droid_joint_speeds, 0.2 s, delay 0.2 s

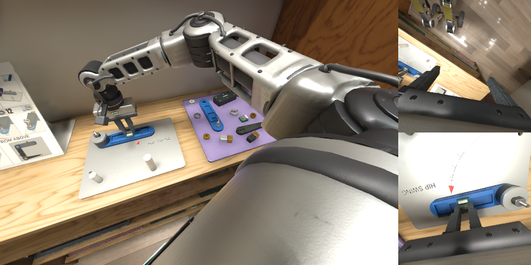R joints 94 17 -110 72 -81 73 -104, 524 -83 45, 1 0 -100, 39 92 1, 17. L joints 3 126 28 112 135 -99 34, 298 310 354, 0 0 -100, 0 100 0, 110. Torso joints 364. Base. Head -42 50. Camera 96 -51 433, 48 -43 -77, -67 -74 0

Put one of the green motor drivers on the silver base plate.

[0.00, 0.00, 0.00, 0.01, 0.00, 0.00, 0.01, 1.00, 0.00, 0.00, 0.00, 0.00, 0.00, 0.00, 0.00, 0.00, -0.001, 0.000, 0.000, 0.00, 0.00, 0.00]
